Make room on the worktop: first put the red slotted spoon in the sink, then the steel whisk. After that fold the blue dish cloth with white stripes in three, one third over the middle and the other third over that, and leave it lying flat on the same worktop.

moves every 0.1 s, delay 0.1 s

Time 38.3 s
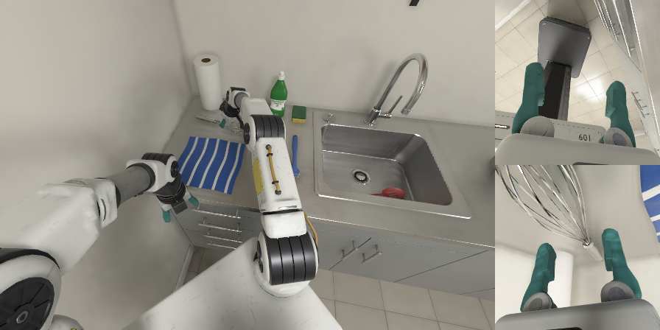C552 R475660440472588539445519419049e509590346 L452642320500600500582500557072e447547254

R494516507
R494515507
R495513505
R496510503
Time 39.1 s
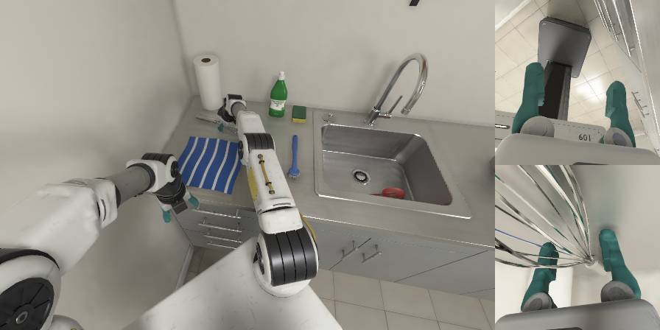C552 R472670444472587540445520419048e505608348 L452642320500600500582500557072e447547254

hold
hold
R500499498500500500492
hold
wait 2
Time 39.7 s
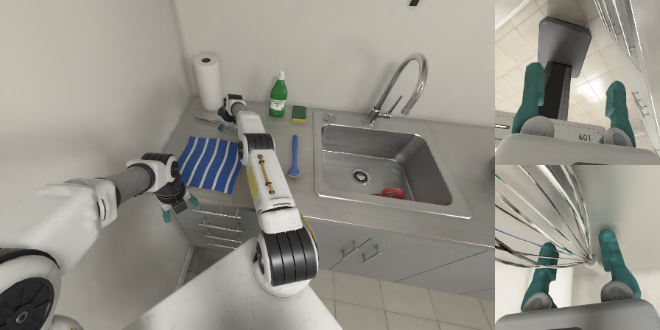C552 R472670444472587540445520419041e505608348 L452642320500600500582500557072e447547254

R500498498501500500493
hold
hold
hold
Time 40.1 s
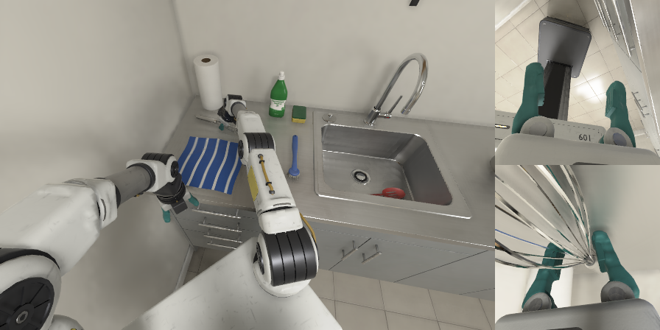C552 R472670444472587540445520419033e506607348 L452642320500600500582500557072e447547254

R500498498500500500492
hold
hold
hold
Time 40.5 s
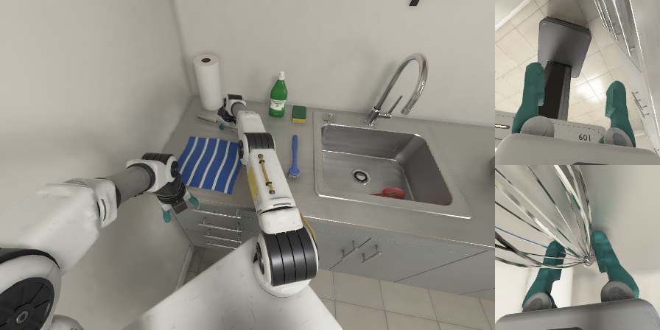C552 R472670444472587540445520419030e506607348 L452642320500600500582500557072e447547254

R500498497500500500490
R500498498500500500490
R500499498500500500490
R500499498
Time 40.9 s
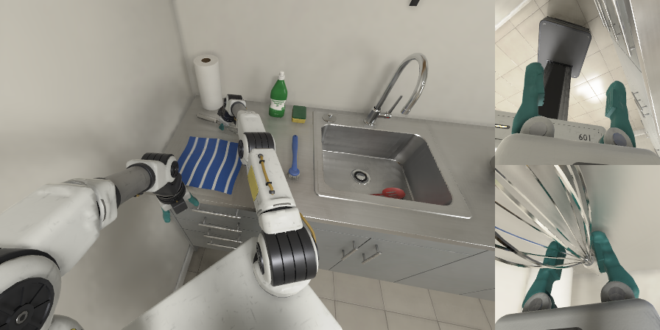C552 R472670444472587540445520419029e505607348 L452642320500600500582500557072e447547254

hold
hold
hold
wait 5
R500498497
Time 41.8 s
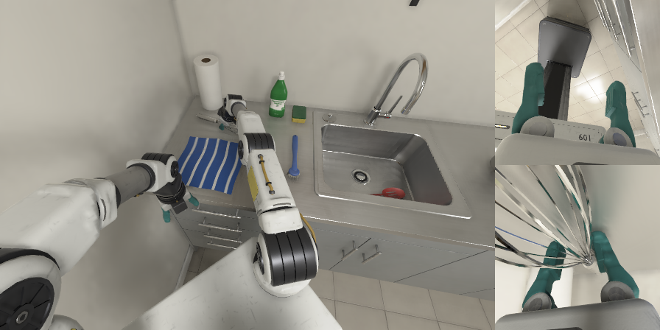C552 R472670444472587540445520419029e505607348 L452642320500600500582500557072e447547254

hold
hold
hold
R501494497
R502489495
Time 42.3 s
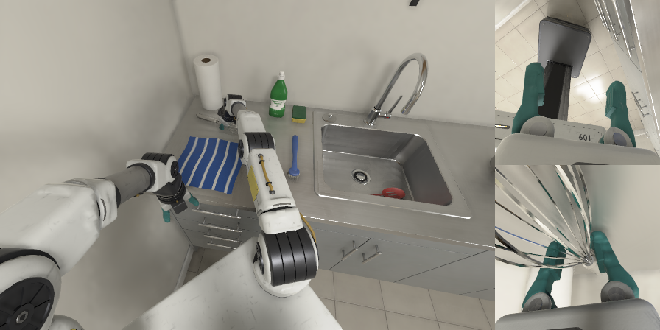C552 R472670444472587540445520419029e506607348 L452642320500600500582500557072e447547254

R504482491
R506478488
R509476485
R511476483500501500500
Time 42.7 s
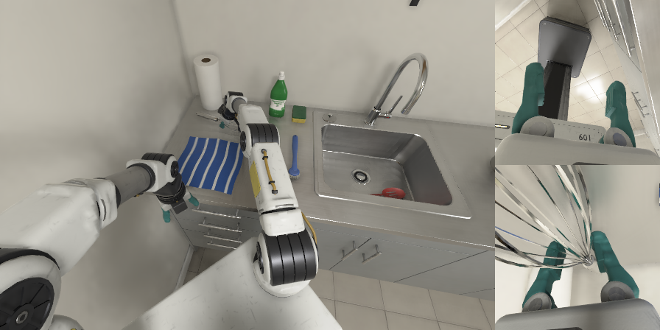C552 R473665442472587540445520419029e508597347 L452642320500600500582500557072e447547254

R511478482500502500500
R512482483
R510486486499502500500
R508490489
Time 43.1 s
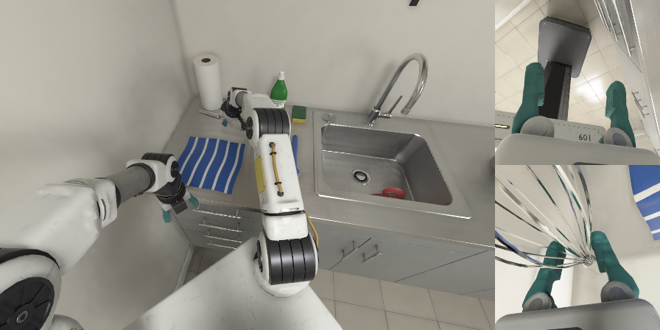C552 R478656436473587541444521420029e511582343 L452642320500600500582500557072e447547254

R505494494
hold
hold
hold
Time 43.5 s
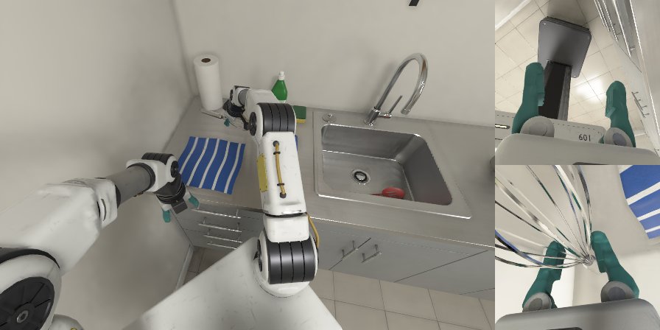C552 R480654433473587541443520420029e513579341 L452642321500600500582500557072e447547254

hold
R506496493500502500500
R513494487500504500500
R521491480499507500500
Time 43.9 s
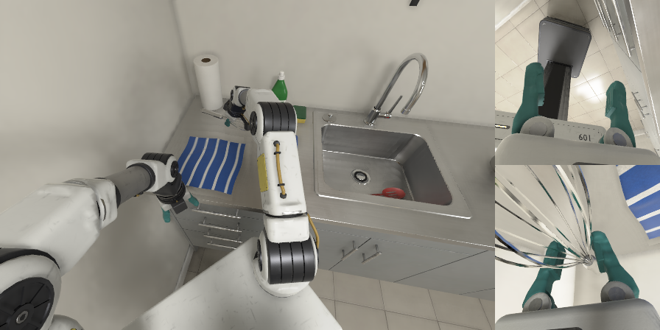C552 R482653432474587541441520421029e513578341 L452642320500600500582500557072e447547254

R528489475498509501500
R534489472498511501500
R540490470498513501500
R544491471498514501500
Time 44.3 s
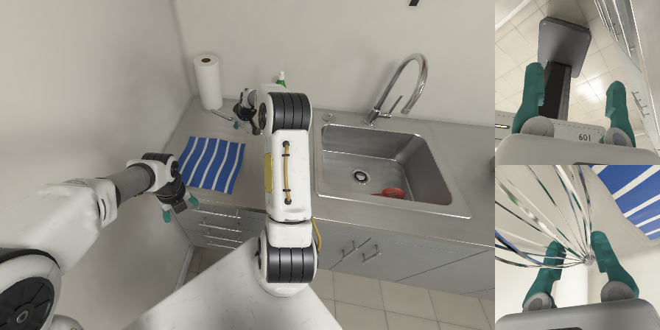C552 R493650423479588543432518429029e517567334 L452642320500600500582500557072e447547254

R547491473498515501500
R548494478498515501500
R549498482498516501500
R550500485498516501500
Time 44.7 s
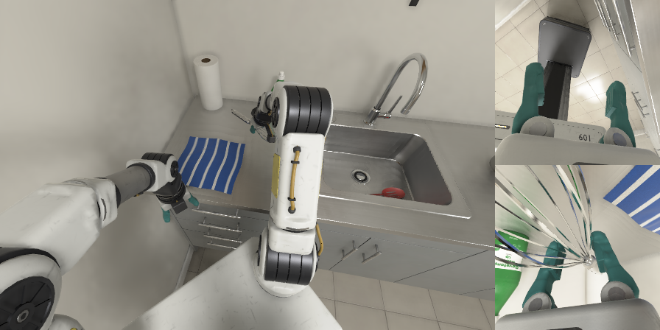C552 R507648410486588545419515444029e519559321 L449642316500600500582500558072e444548250

R551500487498517501500
R551499487499517501500
R551499487499517502500
R551499486499518502500
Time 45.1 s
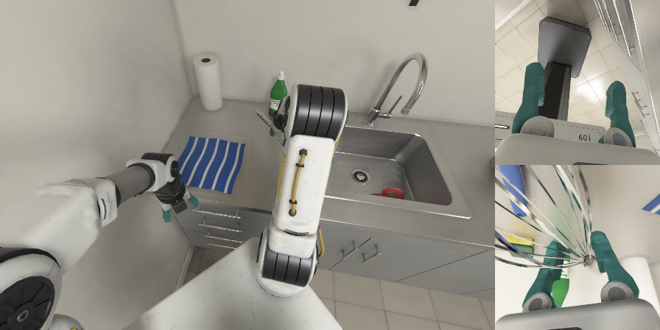C552 R531648408495589545407513464029e526556321 L452642321500600500582500557072e446548254

R551500486499518502500
R552500486500518501500
R553501487500518502500
R553501488500518502500
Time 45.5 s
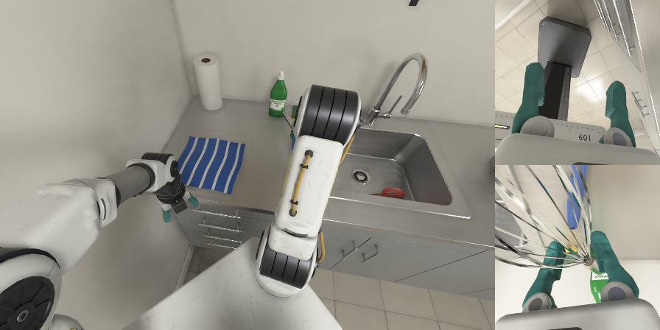C552 R548649400503589545401510487029e527556315 L449642316500600500582500558072e444548250

R553501488500518501500
R552502489501518501500
R550504490501518501500
R550507492501518501500
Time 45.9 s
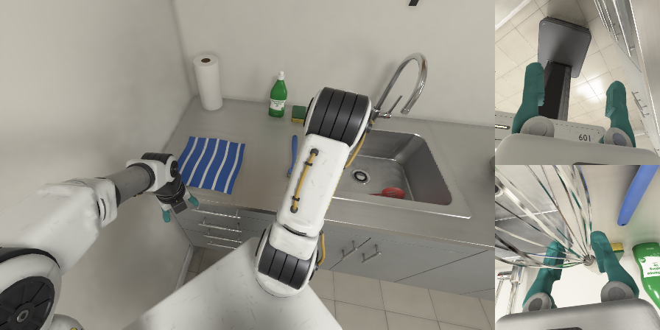C552 R569650396512590543401507512029e532558316 L449642316500600500582500558072e444548250

R551509493501518501500
R550513496501518501500
R549517498501518501500
R547523499501517500500
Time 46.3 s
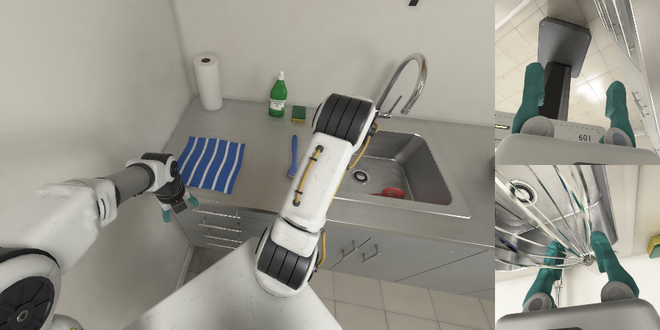C552 R589655394520590539407505536029e538563321 L449642316500600500582500558072e444548250

R542527499501515500500
R534535499500511500500
R525542500500508500500
R517546500500505499500
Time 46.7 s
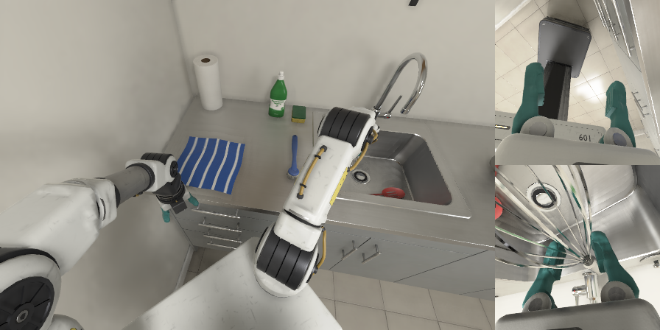C552 R609667397526590534416504554029e548576331 L452642321500600500582500557072e446547254

R511548500501503499500
R505549500
R500548500
R497546500501500500500
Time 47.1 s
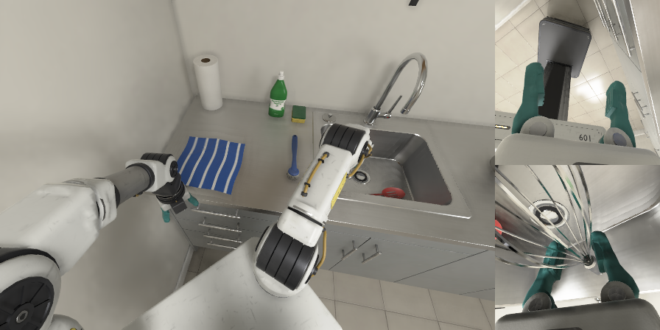C552 R613687398528590533418505557029e554590336 L452642321500600500582500557072e446547254

R497541500
R498533500
R499525500
R499518499
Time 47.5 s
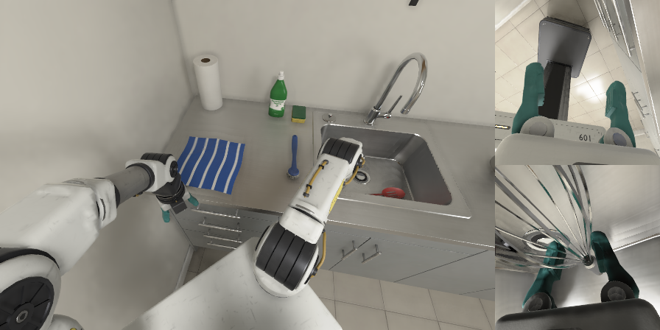C552 R613701398528590533418504557029e556603337 L452642321500600500582500557072e446547254

R499513499
R499510499
R499508499
R499506499
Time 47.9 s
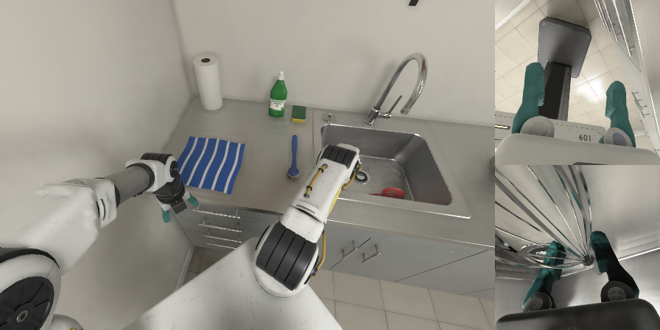C552 R613708398528590533418504557029e557609338 L452642321500600500582500557072e446547254

R499504499
R499502499
hold
hold
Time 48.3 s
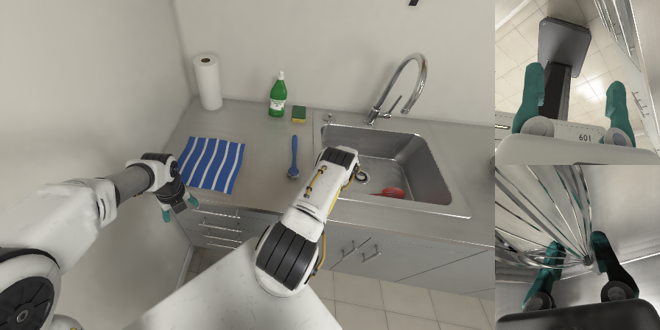C552 R613711398528590533418504557029e557612337 L452642321500600500582500557072e446547254

hold
hold
hold
R500498500
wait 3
R499499499500500500515
R499499499500500500510
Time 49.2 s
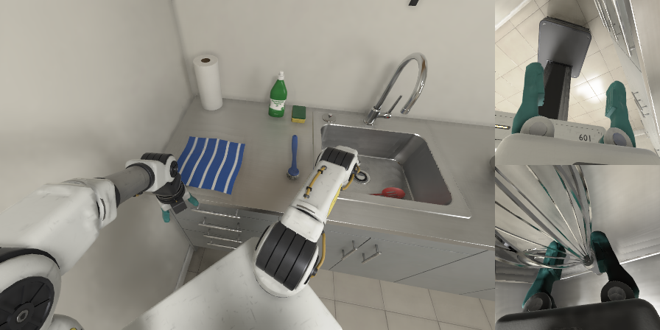C552 R613711399528590533418504557029e557612338 L452642321500600500582500557072e446547254

hold
hold
hold
hold
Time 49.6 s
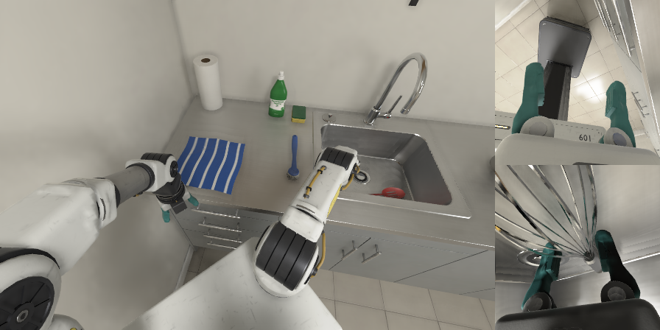C552 R613711399528590533418504557039e557612338 L452642321500600500582500557072e446547254

R500498498500500500510
hold
hold
hold
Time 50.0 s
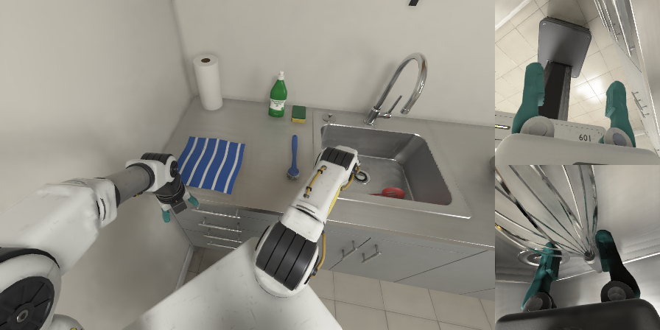C552 R613710399528590533418504557047e557612338 L452642321500600500582500557072e446547254

hold
hold
hold
hold
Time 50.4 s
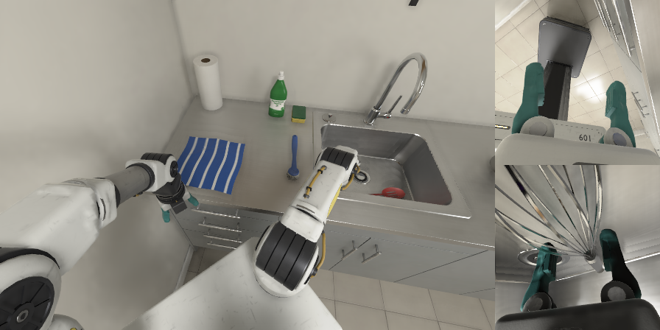C552 R613710399528590533418504557049e557612338 L452642321500600500582500557072e446547254

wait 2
R499497499 L499497498
R499490499e500493500 L499490498e500491500
R499481499e500484500 L500482498e500482501
R500473499e500476500 L500475499e500476501
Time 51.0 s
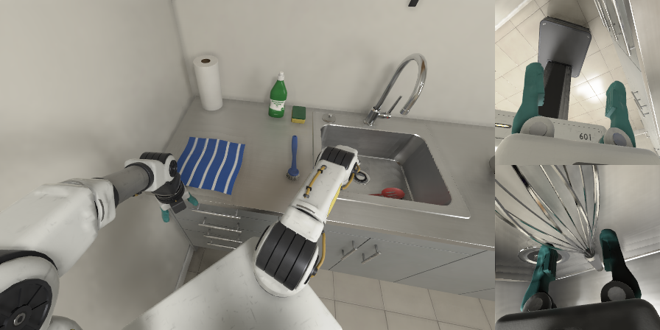C552 R613709399528590533418504557049e557612338 L452640320500600500582500557072e446547254

R500471499e500475500 L500473499e500476499
R500472499e500475500 L500472499e500477499
R500477499e500479500 L500477499e500477501
R499486498e500488500 L499486498e501482504
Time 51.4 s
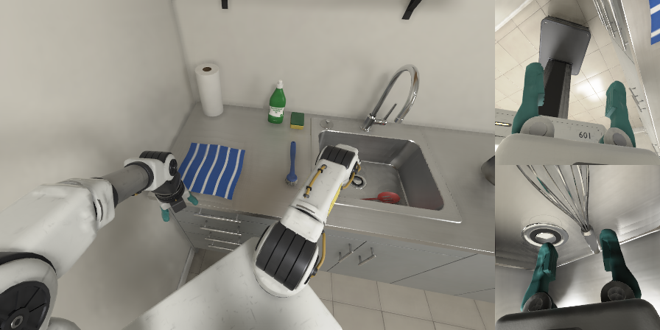C552 R613706396528590533418504557049e557608335 L452637318500600500582500557072e446545251

Re500496500
R500498499
L500499499
R500497499
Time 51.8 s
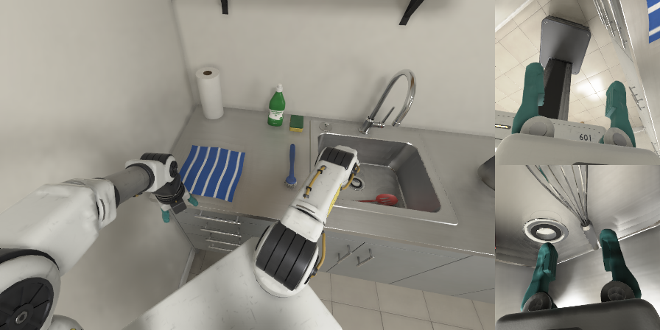C552 R615710398527590533417504556049e560612337 L455641319500600500582500558072e450547252

hold
R499497499
R499490498 L500500499500502500500
R499480497 L501502500500505500500
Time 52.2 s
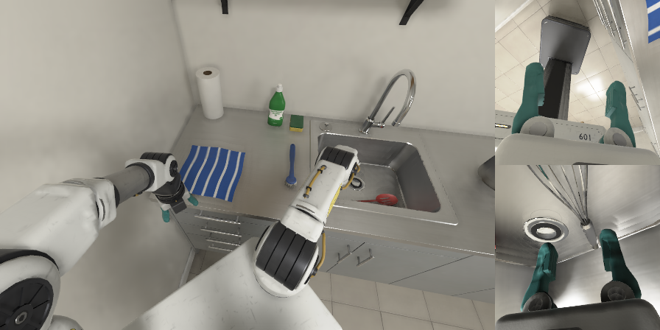C552 R615709398527590533417504556049e560611337 L455641319500600500582500557072e450547252

R497469495500501500500 L501503502500509500500
R495460493 L502505504501512500500
R492451493499502500500 L503507506501515500500
R490447492498503501500 L505509507500517500500
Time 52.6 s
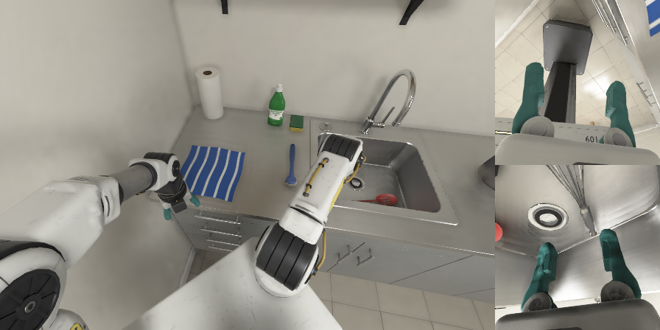C552 R614697397528590533418504557049e559600337 L455643320500600500589500546072e450548254

R487449493498503501500 L506509509500519500500
R486455493498504501500 L507509511501520499500
R482464495498505502500 L508508511501520499500
R478471495498507503500 L509507511501520500496
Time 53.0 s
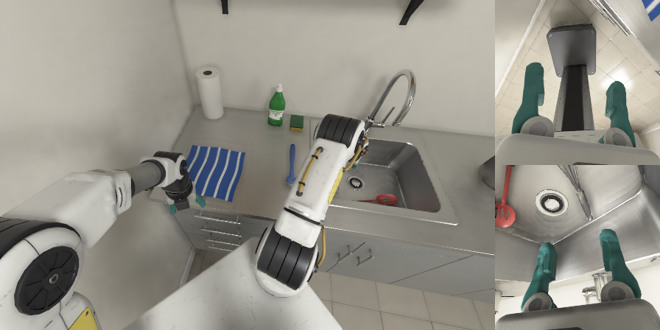C552 R609678394529591530421505561049e552583335 L458647325500600500598500522072e450550259

R472477496498509503500 L509508511502520500500
R468479496498511504500 L510508512503519500500
R462481497498512505500 L509507512503519499500
R458483498498514505500 L510507512504519499500
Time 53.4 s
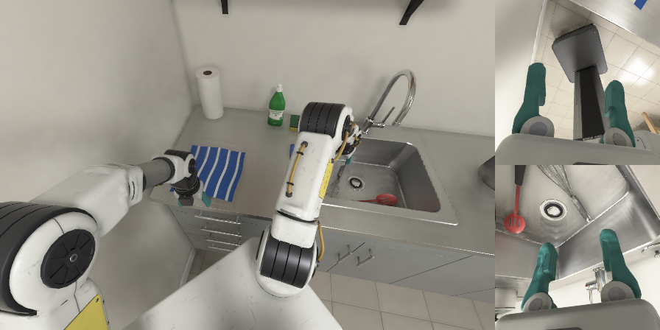C552 R597669393528593525429503570049e541574334 L462650330500600502600500495068e450553264

R455486499498515505500 L510507513504520499500
R454488500498515506500 L511507514504519500493
R454490502498515506500 L511508514503519499500
R455493503498514506500 L511509513503520499500
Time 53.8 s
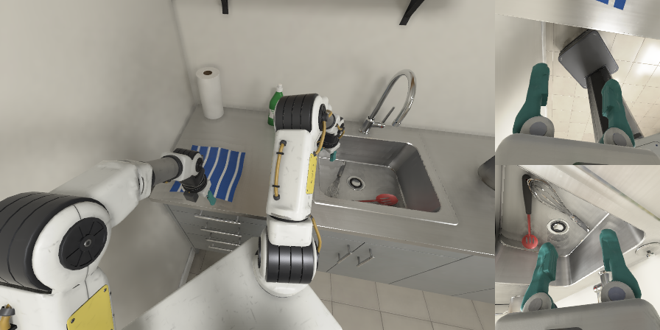C552 R580664393525595518443499582049e528569334 L466653336502600506595500468061e450556269

R456496503499514506500 L510509512503520499500
R457499502500514506500 L510509512504519498500
R457500503500514506500 L511509511503519498500
R458502504500514507500 L510509511503519498494
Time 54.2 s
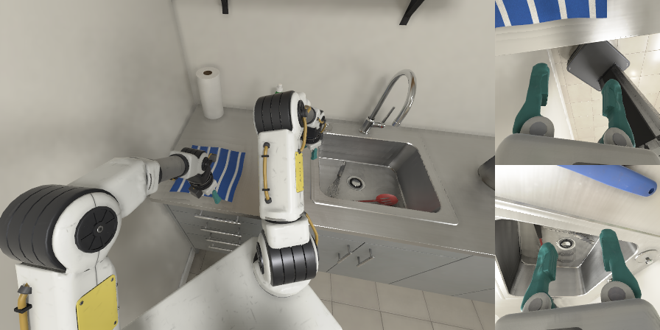C552 R563663395520597513460496592049e518568333 L471658341506599508583500444061e449560274

R456503505500514507500 L511509512503520497500
R455504505501515507500 L511509513503520497500
R453503505501514507500 L511509512503520497504
R453503505500513507500 L511509511502519497500
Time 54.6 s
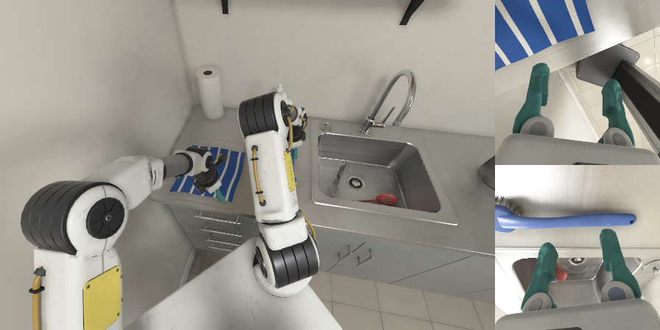C552 R545665397514599510480493598049e510569333 L475661346512599509564499423059e447565279

R453504505500513506500 L511510511502519497500
R453505505500512505494 L510511512502519498493
R453507506499511504500 L510512511502520498500
R454508508498510504500 L510513510502520498500
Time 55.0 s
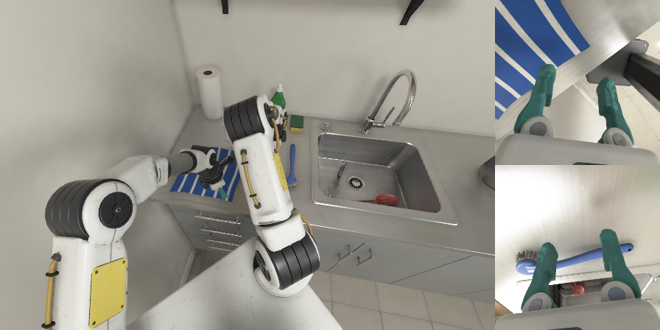C552 R529667399508599508496492600049e503571332 L479665351517598507545499411048e446572285

R454511509498509504504 L510514509502519498500
R454514509498508504500 L510514508502519498500
R455515508498507504500 L509514507502518498500
R459514507498506503500e493519508 L508513506502516498495
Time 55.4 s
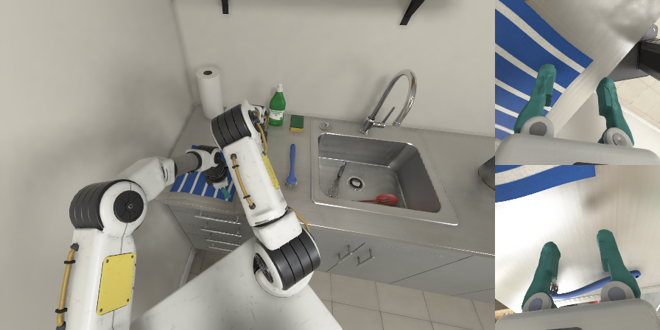C552 R509672403504600504510496599043e496578334 L483672355521598504516500401048e445581290

R467512505498504502500e497516508 L506511505501513499500
R476509504499503502500e500513507 L505508503501509499500
R487504502e501508505 L503504501501505500505
hold
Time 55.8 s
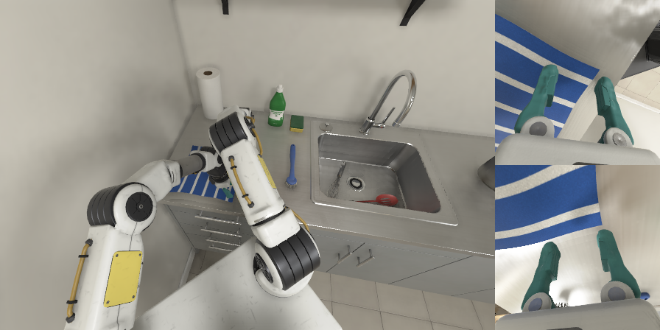C552 R497677405501600501516499599043e494585336 L486676357523597501500501400043e446589293

hold
R500499498500500500500
hold
R500499499
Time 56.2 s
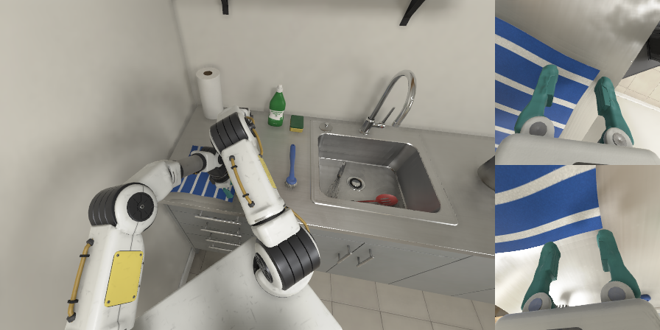C552 R496678406501600501516499599043e494585337 L486677358523597501499502400043e446589293

hold
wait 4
L500498498
hold
hold
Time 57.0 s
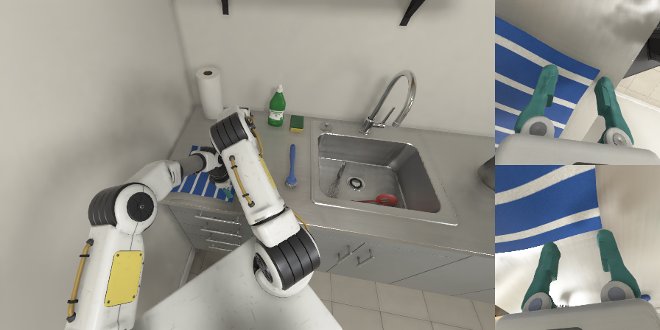C552 R496678406501600501516499599043e494585337 L486677358523597501499502400043e446589293

L499499498
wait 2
R500500498 L501500498
R501502498499500499500 L502502499499500500500
R502505498499500497500 L502505499
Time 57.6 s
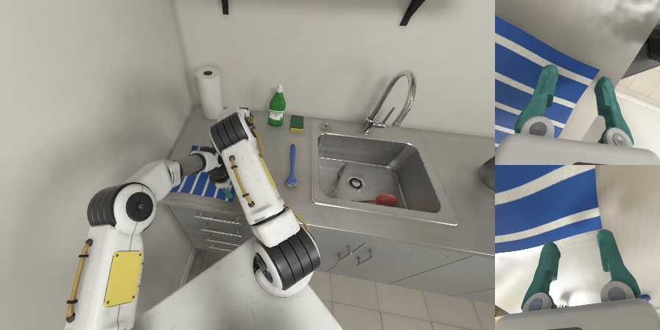C552 R496678406501600501516499599043e494585337 L486677357523597501499502400043e446589293

R502507499499500497500 L502508499499500500500
R502510498499500497500 L502509498
R502510498499500498500 L503510498
R501510498 L502510498500500500500
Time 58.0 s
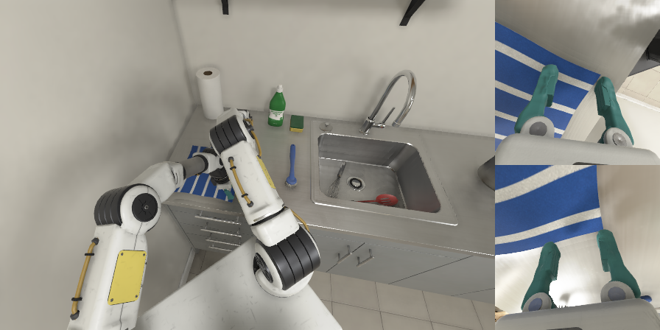C552 R497681406504600499516500599043e493588338 L487680358523597500499500400043e447592294

R500509499 L501510498
R500507499500500500500 L500507498
R500504498 L500505498
R500501498
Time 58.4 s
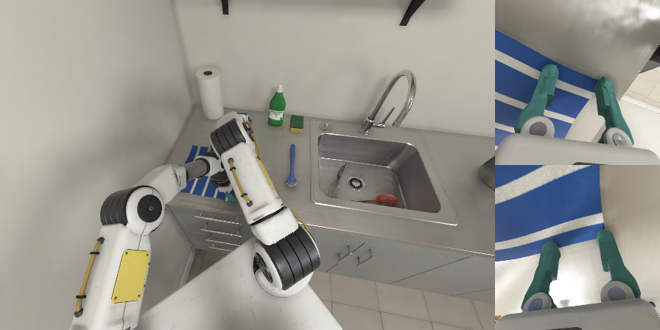C552 R497685406505600498516501599043e493591339 L487684357523597500499500400043e448594295

hold
hold
R500499497 L501500501
R500500495 L501501503
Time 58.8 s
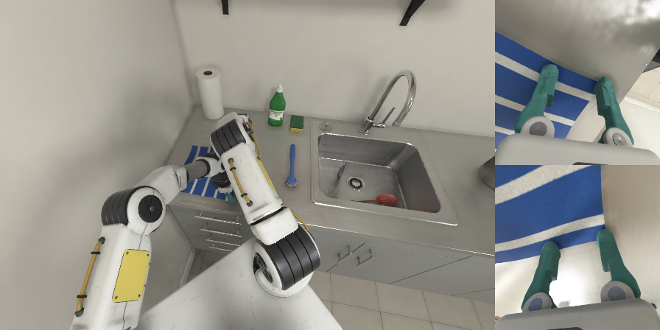C552 R497686406505600498516501599043e493592339 L487685357523597500499500400043e448595295

R499501495 L501502503
R499502496 L500502501
hold
hold
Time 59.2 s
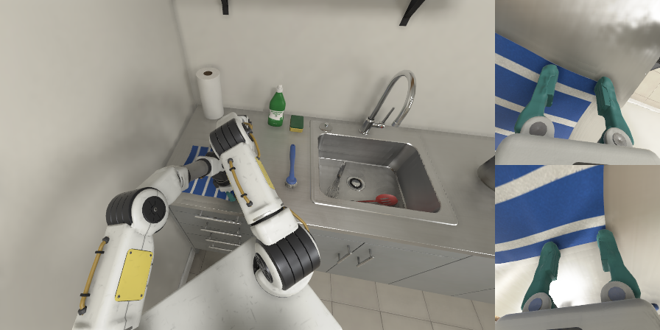C552 R497686405505600499516501599043e493591339 L488685359523597500499500400043e449597296

hold
hold
R500502498500500500494 L500502499500500500494
hold
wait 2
